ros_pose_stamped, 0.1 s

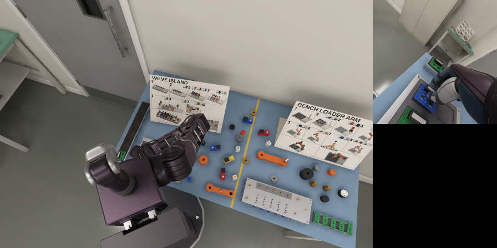R 300 0 865, 0 0 -100, 68 73 0, 7, tips 13 29 104, 19 49 106, 5 49 105, -9 34 48, -18 34 43. Base. Camera -136 -143 2076, 39 -13 -91, -39 -92 -3
pose: {position: {x: 0.3003, y: 0.0000, z: 0.8646}, orientation: {x: -0.365, y: -0.931, z: 0.000, w: 0.000}}
gripper: {position: 0.0074}
thumb: {thumb_x: 0.0129, thumb_y: 0.0289, thumb_z: 0.1044}
index: {index_x: 0.0193, index_y: 0.0490, index_z: 0.1057}
middle: {middle_x: 0.0055, middle_y: 0.0488, middle_z: 0.1053}
ring: {ring_x: -0.0086, ring_y: 0.0344, ring_z: 0.0478}
little: {little_x: -0.0177, little_y: 0.0335, little_z: 0.0432}
base: {forward: 0.0000, left: 0.0000, turn_left: 0.000}

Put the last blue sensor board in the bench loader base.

pose: {position: {x: 0.3016, y: 0.0018, z: 0.8581}, orientation: {x: -0.360, y: -0.933, z: -0.001, w: 0.001}}
gripper: {position: 0.0000}
thumb: {thumb_x: 0.0138, thumb_y: 0.0407, thumb_z: 0.1001}
index: {index_x: 0.0183, index_y: 0.0425, index_z: 0.1035}
middle: {middle_x: 0.0047, middle_y: 0.0427, middle_z: 0.1032}
ring: {ring_x: -0.0088, ring_y: 0.0346, ring_z: 0.0476}
little: {little_x: -0.0173, little_y: 0.0335, little_z: 0.0431}
base: {forward: -0.0001, left: -0.0001, turn_left: 0.000}
